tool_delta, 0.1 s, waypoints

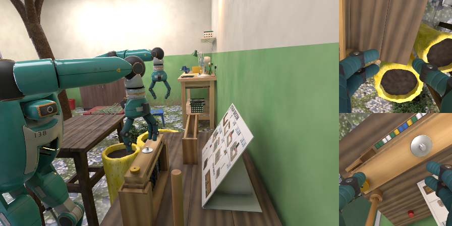R -108 263 597, 0 100 0, 64 0 77, 84, tips 0 -51 145, 12 50 147, -12 50 147. L -64 221 1125, 0 100 0, -100 0 -2, 46, tips 0 32 145, 12 -31 146, -12 -31 146. Base. Camera 504, -2 28 96, 100 6 0

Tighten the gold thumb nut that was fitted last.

R492487500500500466501t500499500i500501500m500501500 L500500500500500500501t500500500i500499500m500500500 B501500500
